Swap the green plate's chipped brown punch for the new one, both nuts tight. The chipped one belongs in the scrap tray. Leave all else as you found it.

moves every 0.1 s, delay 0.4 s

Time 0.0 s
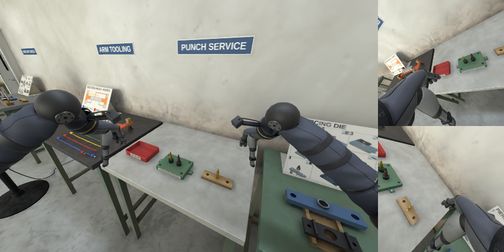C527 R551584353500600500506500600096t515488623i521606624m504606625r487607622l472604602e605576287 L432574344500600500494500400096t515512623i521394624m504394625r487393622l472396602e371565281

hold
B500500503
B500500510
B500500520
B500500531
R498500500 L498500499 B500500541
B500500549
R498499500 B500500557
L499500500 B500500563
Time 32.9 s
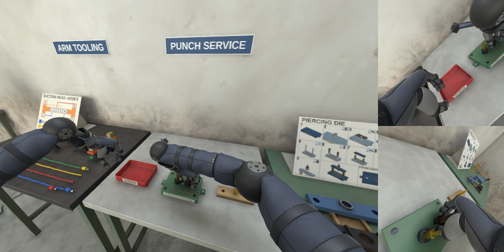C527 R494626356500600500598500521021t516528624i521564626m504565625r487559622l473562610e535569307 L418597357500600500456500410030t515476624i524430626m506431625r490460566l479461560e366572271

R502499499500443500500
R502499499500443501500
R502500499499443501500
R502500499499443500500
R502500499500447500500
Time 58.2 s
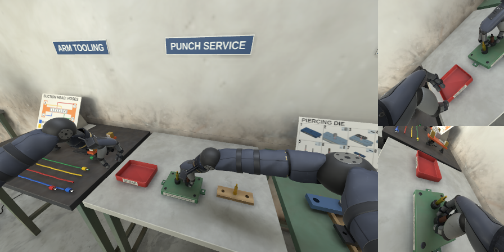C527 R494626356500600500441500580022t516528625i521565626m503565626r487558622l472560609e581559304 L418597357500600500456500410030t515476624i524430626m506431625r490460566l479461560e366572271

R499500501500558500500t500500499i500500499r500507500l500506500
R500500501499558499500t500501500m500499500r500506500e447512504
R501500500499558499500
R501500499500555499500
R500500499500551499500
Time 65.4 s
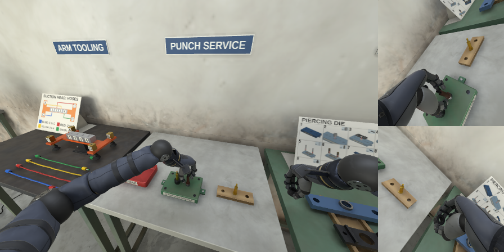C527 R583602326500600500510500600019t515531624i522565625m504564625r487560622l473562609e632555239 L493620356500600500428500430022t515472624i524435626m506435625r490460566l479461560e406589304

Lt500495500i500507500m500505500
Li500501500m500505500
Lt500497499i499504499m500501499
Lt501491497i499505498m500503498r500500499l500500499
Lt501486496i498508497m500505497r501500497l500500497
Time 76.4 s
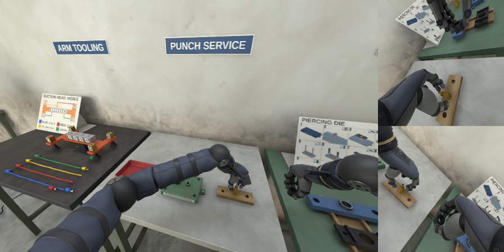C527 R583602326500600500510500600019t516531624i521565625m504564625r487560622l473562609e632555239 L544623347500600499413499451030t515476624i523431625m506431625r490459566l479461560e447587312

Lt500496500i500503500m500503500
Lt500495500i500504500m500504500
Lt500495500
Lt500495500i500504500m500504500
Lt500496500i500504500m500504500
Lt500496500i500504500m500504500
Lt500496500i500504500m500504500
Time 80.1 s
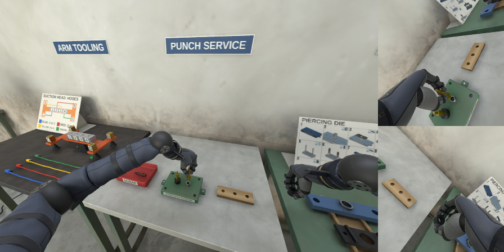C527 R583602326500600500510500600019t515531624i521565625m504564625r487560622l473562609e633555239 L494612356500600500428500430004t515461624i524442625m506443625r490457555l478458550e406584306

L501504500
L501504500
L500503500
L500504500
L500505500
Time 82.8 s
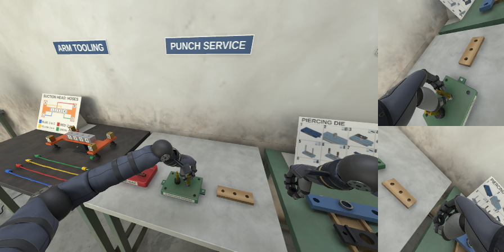C527 R583602326500600500510500600019t516530624i521565625m504563624r487560622l473562609e632555239 L494620356500600500428500430010t515465624i524439625m506440625r490457555l478458550e405587305

Ll501502503
Lr500500502l501501503
Lr500499503
Lm500500501
L499498500r500500502
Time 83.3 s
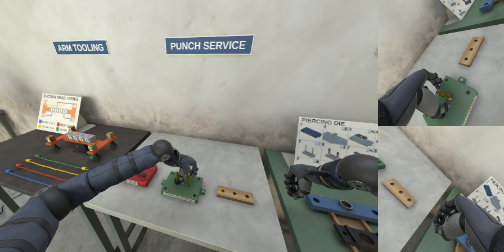C527 R583602326500600500510500600019t516530624i521565625m504563624r487560622l473562609e632555239 L494620356500600500428500430039t515480624i524426625m506426625r490459562l479461556e405587305

L499493500l500499501
R499500500t499515495m501494498 L500486500
R493499502500498500500 L500478500r500501501
R484499505500496500500 L499472499500499500500
R474499509500493500500 L493466500500497500500
R464498512500490500500 L484465500500496500500
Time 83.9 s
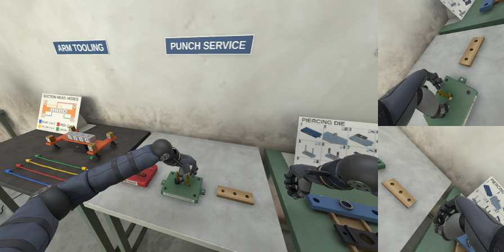C527 R583602326500600500510500600019t516530624i521565625m504563624r487560622l473562609e632555239 L494619356500600500428500430040t515481624i524426625m506425625r490459565l479461559e405586305

R455498515500488500500t502516496 L469473500500495500500
R449498516500487500500e483484542 L455484500500494500500
R447498517500486500500e479483543 L448493500499493500500
R447497517500486500500 L446497500499493500500
R448498517500486501500 L447498500500494500500
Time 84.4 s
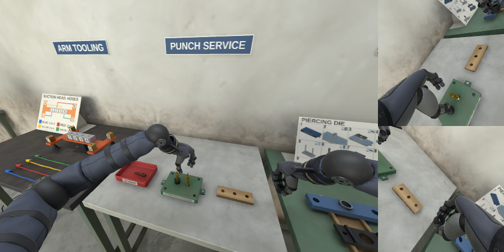C527 R572602330500600500499500600019t514530624i521565625m504564625r487560622l473562609e630552248 L490603356500600500431500428040t515481624i524426625m506425626r490460566l479461560e404579306

R449498517501486501500 L448498500500494500500e468494473
R448498517501486501500 L448498500500494501500e471493473
R448498517500486500500 L447498500500494500500e473493472
R447498517500486500500 L446499500499494500500e475494471
R447498518501485500500 L447498500499493500500e478493472
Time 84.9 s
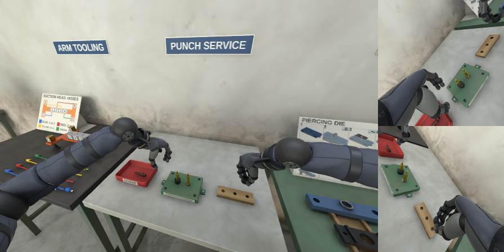C527 R544601339500600499474501596019t515530624i521565625m504564625r487560622l473562609e618545271 L464598356500600500440500420040t515481624i524426625m506425626r490460566l479461560e386577295

R448500517501485501500 L450498500500493500500e481491474
R451503516500487501500 L453498500500494500500
R458508514500490500500 L464498500500496501500
R467514511501494500500 L475499500500497501500
R481516507t503516495 L489500500
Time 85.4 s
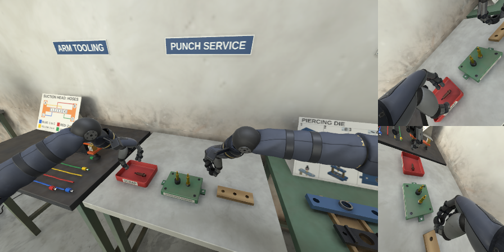C527 R515601349501600500448501586019t515530624i521565625m504564625r487560622l473562609e599542291 L435598356500600500450500413040t515481624i524426625m506425626r490460566l479461560e371574279

R493514503 L497499500
R499508501500500501500 L501499500
hold
hold
R500499500
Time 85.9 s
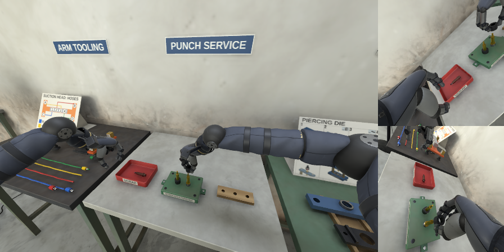C527 R495606355501600500435501576019t515530624i521565625m504564625r487560622l473562609e582546302 L418597356500600500457500410040t515481624i524426625m506425626r490460566l479461560e366571270

hold
hold
R501499500
R501499500
hold
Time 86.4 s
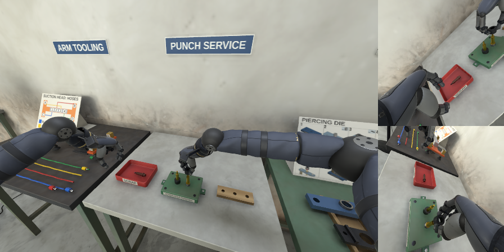C527 R494608356500600500435500576019t516530624i521565625m504563625r487560622l473562609e582548302 L417597357500600500457500410040t515481624i524426625m506425626r490460566l479461560e366571271

hold
R500502500
R500505500
R500510499
R500514499
R500515500
R500513500e499504501
R500510500e498501501
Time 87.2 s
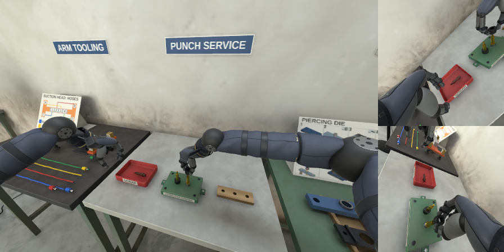C527 R494609356500600500435500576019t516530624i521565625m504563625r487560622l473562609e582548302 L417596357500600500457500410040t515481624i524426625m506425626r490460566l479461560e366571271

R500507500
R500506500
R501505500
R501503500
Rt500516495m500494498
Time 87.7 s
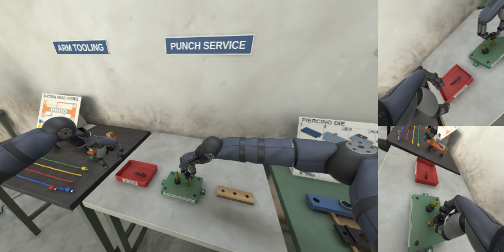C527 R494616356500600500435500576019t516530624i521565625m504563625r487560622l473562609e581551303 L417597357500600500457500410040t515481624i524426625m506425626r490460566l479461560e365571271

R500500499
hold
R500501500
R500504500
R500508500
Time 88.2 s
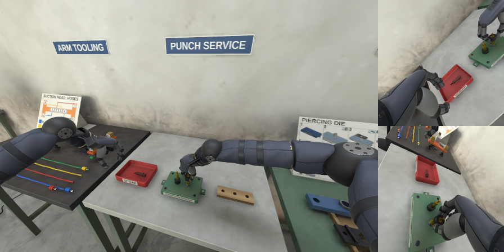C527 R494618356500600500435500576019t516530624i521565625m504563625r487560622l473562609e581552303 L417597357500600500457500410040t515481624i524426625m506425626r490460566l479461560e365571271

R500510500
R500510500
R500508500
R500507500
hold
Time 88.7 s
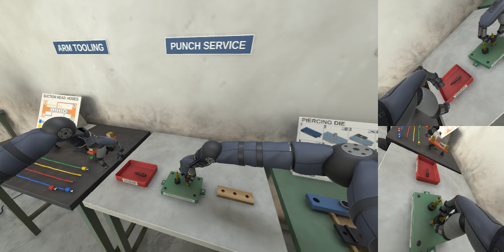C527 R494620356500600500435500576019t515530624i521565625m504564625r487560622l473562609e581553303 L417597357500600500457500410040t515481624i524426625m506425626r490460566l479461560e366571271

hold
hold
Rt503516495
hold
hold
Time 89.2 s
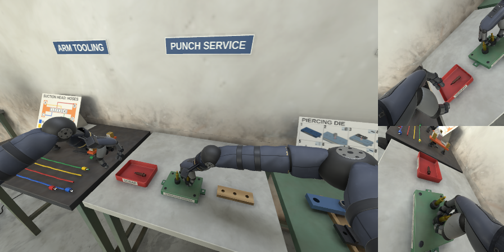C527 R494624356500600500435500576019t515530624i521565625m504564625r487560622l473562609e580555304 L417597357500600500457500410040t515481624i524426625m506425626r490460566l479461560e366571271

R500501500
hold
hold
R500503499
R500505500
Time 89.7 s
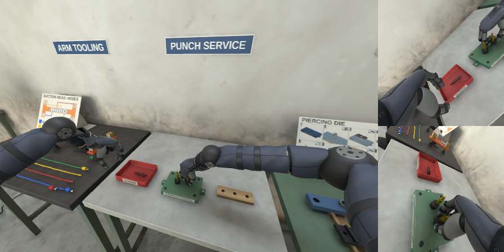C527 R494624356500600500435500576019t516530624i521565625m504564625r487560622l473562609e580555304 L417597357500600500457500410040t515481624i524426625m506425626r490460566l479461560e365571271

R500504500
R500502500
R500502500500503500500
R500501500500507500500
R500501500500513500500
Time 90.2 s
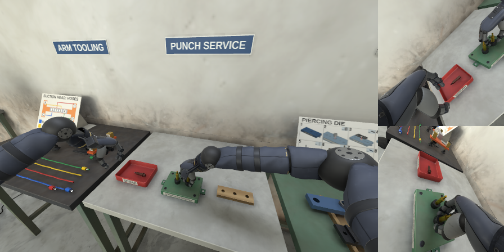C527 R494625356500600500435500576019t516530624i521565625m504563625r487560622l473562609e580556304 L417597357500600500457500410040t515481624i524426625m506425626r490460566l479461560e366571271

R500501500500520500500
R500501500500531499500t500516495i499491498
R500502500500542499500
R500501501500549500500
R501501501500552500500 L501500500
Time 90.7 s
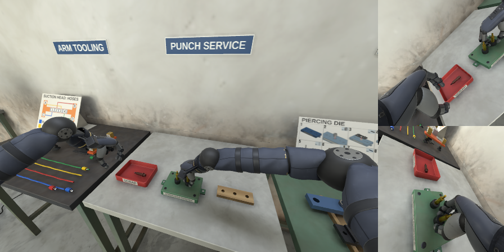C527 R494626356500600500444500583019t516530624i521565625m504563625r487560622l473562609e579556304 L417597357500600500457500410040t515481624i524426625m506425626r490460566l479461560e366571271

R501501501500554499500
R501501501500554499500
R501501501500554499500e452518502 Le500499500
R501500501500553499500e455524498
R501498500500549499500
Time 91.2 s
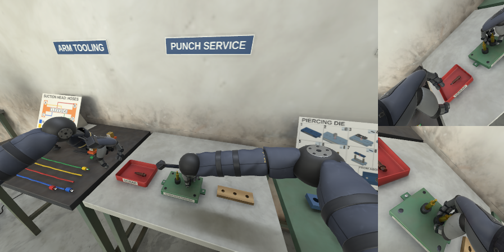C527 R494626356499600499517501598019t515530624i521565625m504563625r487560622l473562609e565557308 L418597357500600500457500410040t515481624i524426625m506425626r490460566l479461560e366571271

R501497500500542499500t503517495
R501496500500525499500
R501496499500509500500
L501499499
L500499499
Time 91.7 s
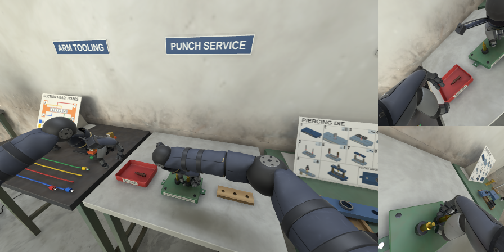C527 R494626356499600500592501539019t514530624i521564625m504563625r487560622l473562609e541566308 L418597357500600500457500410040t515481624i524426625m506425626r490460566l479461560e366571271

R501498500t501513496i499494498m500496498
R501499501500498500500t500505499i500498499m500499499
R501500501500493500500t500499500i500501500m500501500r500501500l500501500
R501501501501476500500t500498500i500502500m500502500r500503500l500502500
R500501501500458500500t500497500i500504500m500504500r500504500l500504500e539493505 L501500500
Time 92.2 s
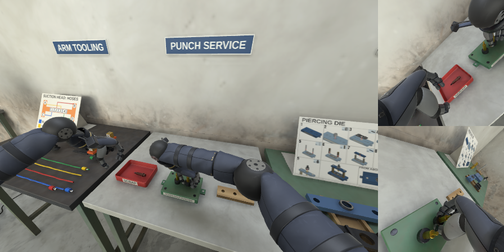C527 R494625356500600500598500517019t516530624i521564625m504563625r487560622l473562609e534567307 L417597357500600500457500410040t515481624i524426625m506425626r490460566l479461560e365571270

R500501500499448500500r500504500l500504500e548495504
R500500499500444500500i500502500
R500500498500442501500
R500500498499442501500t500500499
R500500498500442501500
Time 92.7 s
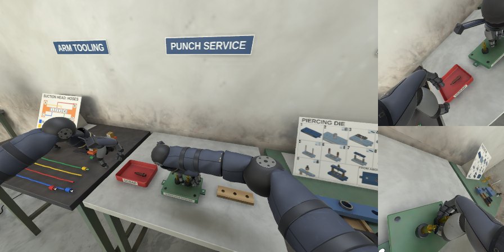C527 R494626357500600500587500550025t516526625i521567625m504565625r487563622l473564609e543565309 L417597357500600500457500410040t515481624i524426625m506425626r490460566l479461560e366571270

R500500498500443501500
R500500499500446501500r500504500l500503500
R500500499500452501500e522491493 Le500499500
R500499500500470501500l500503500
hold
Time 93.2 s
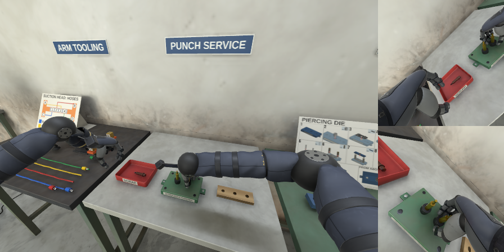C527 R494625356500600500497500600028t516525624i521569625m504568625r487565622l473567609e570561307 L417596357500600500457500410040t515481624i524426625m506425626r490460566l479461560e365570271

hold
R500500501500500501500t499500501m500501501
Re500498500
hold
hold
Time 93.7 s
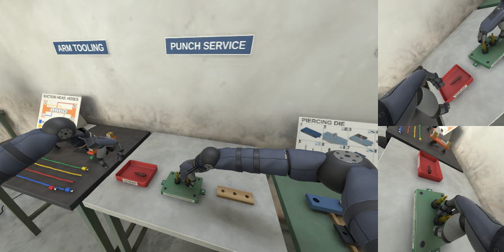C527 R494626356500600500435500576028t516525624i521569625m504568625r487569622l473570609e580558304 L417597357500600500457500410040t515481624i524426625m506425626r490460566l479461560e365571271

hold
hold
R500500499t500506500i500495500m501494500r500495500l500495500
R500500499500501500500
Rt500506500i500495500m500494500r500495500
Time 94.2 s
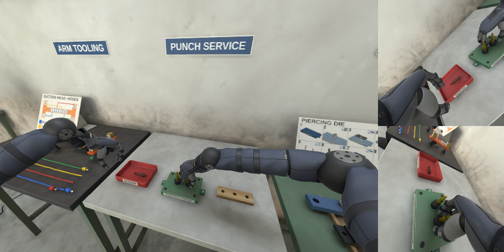C527 R494626356500600500435500576029t515525625i521569625m503569626r487569622l473570609e580558304 L417597357500600500457500410040t515481624i524426625m506425626r490460566l479461560e365571270

R500500500500501500500t500502499i500499500m500498499r500494500l500495500
R500500500500504500500t501507498i500497499m500497499r500495500l500495500
R500500500500509500500t501513496i500495498m500496498
R500500500500525499500t502517495i500493498e493510503
R499500500500542499500m500496498
R499499501500552500500t502514496i499492498
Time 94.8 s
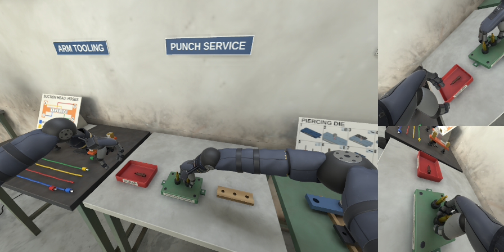C527 R494626356500600500436500577022t515528625i521565626m504564626r487563622l473565609e580558304 L417597357500600500457500410040t515481624i524426625m506425626r490460566l479461560e365571270

R499499502500556500500m501495498
R500499502501557499500 L500500500
R501499502501557499500
R501499502500558499500
R501499502500557499500
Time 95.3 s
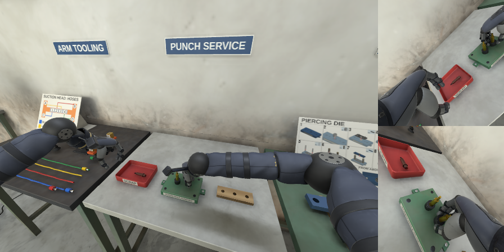C527 R493626356500600499488501599019t515530624i522565625m504564625r487559622l473561609e572561306 L417597357500600500457500410040t515481624i524426625m506425626r490460566l479461560e365571271

R501499501500553499500
R502499501500546499500
R502499500500528499500
R501499500500510500500 L501500500
hold
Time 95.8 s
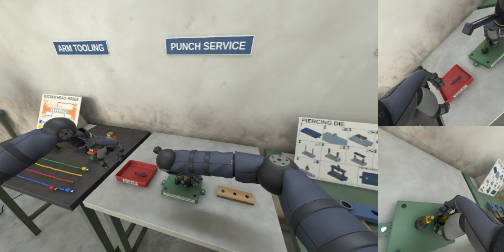C527 R494626357499600500581501558020t514529624i521563625m504563625r487559622l473561609e546566309 L418597357500600500457500410040t515481624i524426625m506425626r490460566l479461560e366571271

hold
R501499500500499500500t503512497i499495499m500497499
R501499500500494500500t501504499i500498499m500499499
R501499501500477500500t500499500i500501500m500501500r500501500l500501500
R500499500500459500500t499498500i500502500m500502500r500503500l500503500
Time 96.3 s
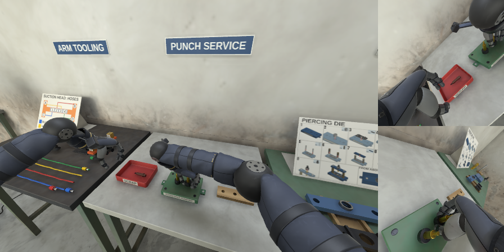C527 R494626356500600500598500518020t514529624i521564625m504563625r487559622l473561609e535568307 L418597357500600500457500410040t515481624i524426625m506425626r490460566l479461560e366571271

R500499500500448500500t499497500i500503500m500503500r500504500l500504500e545490505
R500500499499443500500i500503500m500503500r500504500l500504500e553495501
R500500498499442500500t500498500l500502500 L500499500e500501500
R500500498500442501500
R500501498500442501500m500501500r500502500l500502500
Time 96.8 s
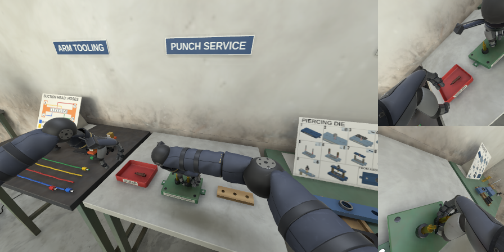C527 R494626357500600500587500550023t515527625i521565625m504565625r487560622l473562609e543566309 L418597357500600500457500410040t515481624i524426625m506425626r490460566l479461560e366571271

R500500498499443501500t501500500r500505500l500505500
R500500498499446500500
R500499499500452501500t501501500e522491493 Le500500500
R500499501501470502500e511490496
hold
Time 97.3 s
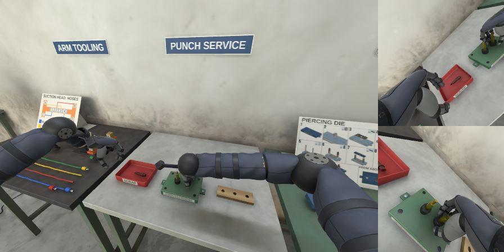C527 R494626356500600500497500600029t514524625i521568625m504568625r487564622l473566609e570562307 L418597357500600500457500410040t515481624i524426625m506425626r490460566l479461560e366571271

hold
hold
R500500500t500504500i500497500m500496500r500496500l500497500
Rt500506500i500496500m500495500r500495500l500495500
Ri500496500m500495500r500495500
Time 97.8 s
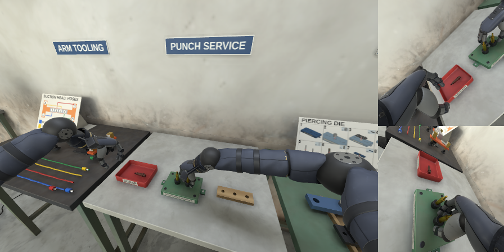C527 R494626356500600501435500576028t515525625i521568625m504568625r487569622l472570609e581559304 L418597357500600500457500410040t515481624i524426625m506425626r490460566l479461560e366571271

R500500500499501500500t500500499i500496500m500495500r500494500l500495500
R500500500499504500500t500503499i500499500m500499500r500494500l500495500
R500500500500509500500t501508498i500497499m500498499
R500501500500525499500t502515496i499495498m500497498e493510503
R500500500500542499500t502517496i499493498m500496498
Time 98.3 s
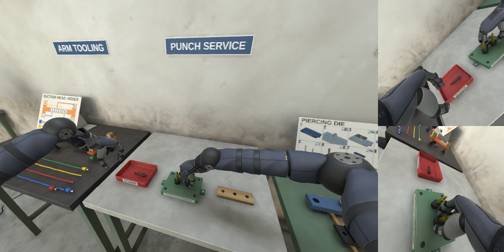C527 R494626356500600500436500577022t515528625i521565625m504565626r487565622l472566609e581559304 L417597357500600500457500410040t515481624i524426625m506425626r490460566l479461560e366571271

R499500501500552500500t502515496
R500500502501556500500i499492498
R500499502501557499500
R501499502500558499500
R501499502500558499500
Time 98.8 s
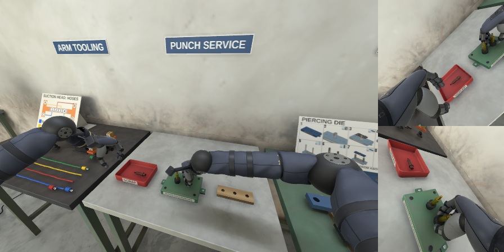C527 R493625356500600499477501597020t515530624i521565625m504564625r487559622l472561609e576561305 L417596357500600500457500410040t515481624i524426625m506425626r490460566l479461560e365571271

R501499502500557499500
R502499501500553499500 L501500500
R502499501500546499500
R502499500499528499500
R502499500
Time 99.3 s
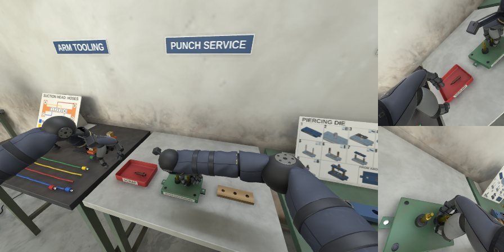C527 R494625356499600500575501566020t515530624i521564625m504564625r487559622l472561609e552564309 L418596357500600500457500410040t515481624i524426625m506425626r490460566l479461560e366571271

hold
R502499500500500500500
Rt501511497i500494498m500497499
R501499500500499500500t500504499i500498499m500499499
R501499500500494500500t500499500i500501500m500501500r500501500l500501500
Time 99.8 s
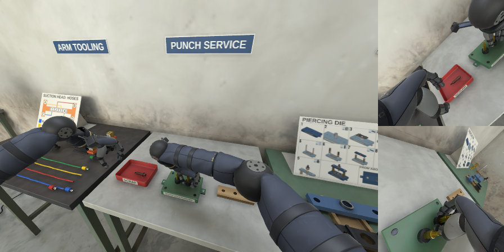C527 R494625356500600500598500518020t515530624i521564625m504564625r487559622l472561609e535568307 L418596357500600500457500410040t515481624i524426625m506425626r490460566l479461560e366571271

R501499501500476500500t500498500i500502500m500502500r500503500l500503500
R501500500500458500500t500497500i500504500m500504500r500504500l500504500
R500500499500448501500i500503500r500504500l500504500
R500500499499444501500i500501500l500502500
R500500499499442500500m500501500
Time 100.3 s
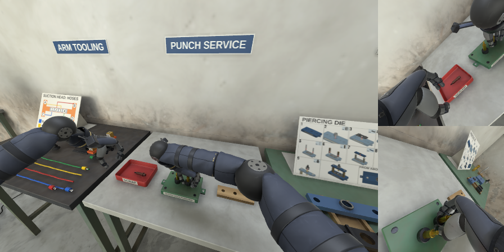C527 R494625357500600500597500526022t515528625i521565625m504564625r487559622l472562609e535568307 L418596357500600500457500410040t515481624i524426625m506425626r490460566l479461560e366571271

R499500498500442500500 L499500500
R499500498500442501500
R500500498499442501500r500506500l500505500
R501500499499447501500
R500499500500453501500i500501500e523493492
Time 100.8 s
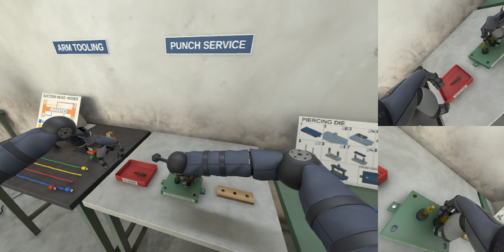C527 R494625356501600500530500595028t515525625i521568625m504568625r487563622l472566609e559561309 L418596357500600500457500410040t515481624i524426625m506425626r490460566l479461560e366571271

R499499501501469502500r500501500e511491496
hold
R500500500500498501500 L500500499
hold
hold
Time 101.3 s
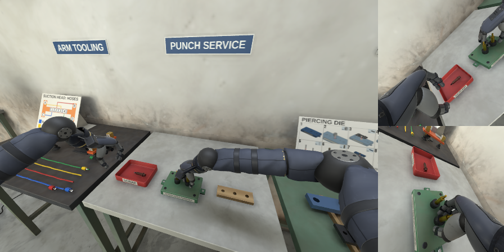C527 R494626356501600500439501579028t515525625i521568625m504568625r487569622l472570609e579558304 L417597357500600500457500410040t515481624i524426625m506425626r490460566l479461560e365571271

R500499500t500503500i500498500m500498500r500497500l500498500
R500499500499501500500t500506500i500496500m500495500r500494500l500495500
Ri500496500
R499500500500501500500t500502500i500496500m500495500r500494500l500495500
R499500500500504500500i501500500m501500500l500495500
R500500500500509500500t501507498i500498499m501499499
